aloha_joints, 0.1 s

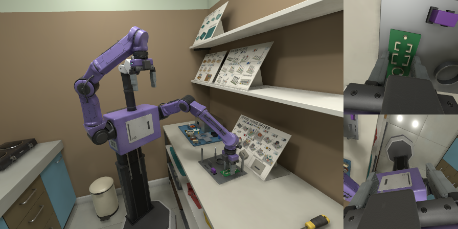R joints 169 8 52 60 59 -164 117, 351 -74 598, 0 0 -100, 0 -100 0, 94. L joints 117 -4 -14 71 35 -57 -115, 604 295 36, 0 0 -100, -92 40 0, 45. Torso joints 786. Base. Camera 975 -497 682, -70 65 -30, 70 71 -8
[2.035, -0.078, -0.249, 1.231, 0.612, -0.989, -2.001, 0.48, 2.957, 0.138, 0.901, 1.054, 1.027, -2.855, 2.048, 1.00, 0.786, 0.000, 0.000, 0.000]

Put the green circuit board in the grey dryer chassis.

[2.145, -0.099, -0.268, 1.294, 0.643, -1.056, -1.986, 0.48, 2.961, 0.138, 0.899, 1.055, 1.032, -2.857, 2.050, 1.00, 0.785, 0.000, 0.000, 0.000]
